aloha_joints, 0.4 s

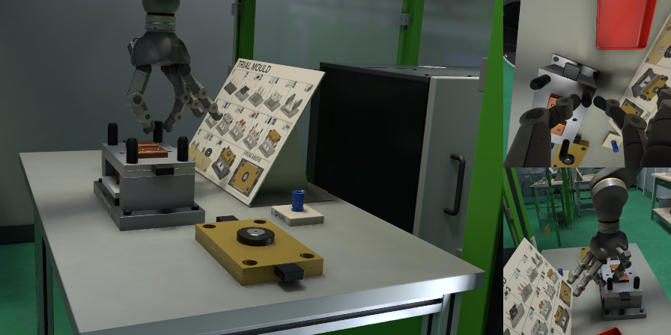R joints 32 33 26 111 -34 48 -13, 558 -87 152, 0 0 -100, 99 14 0, 22, tips 0 -24 175, 30 120 161, 0 22 178, -30 123 159. Torso joints 809. Camera 41 -1190 340, 55 81 -22, 83 -55 5
[0.551, 0.573, 0.461, 1.937, -0.598, 0.834, -0.224, 0.15, 0.000, -0.024, 0.175, 0.030, 0.120, 0.161, 0.000, 0.022, 0.178, -0.030, 0.123, 0.159, 0.809]

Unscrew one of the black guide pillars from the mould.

[0.396, 0.542, 0.272, 1.934, -0.433, 0.811, 0.566, 0.15, 0.000, -0.025, 0.176, 0.030, 0.125, 0.157, 0.000, 0.021, 0.178, -0.030, 0.124, 0.157, 0.809]
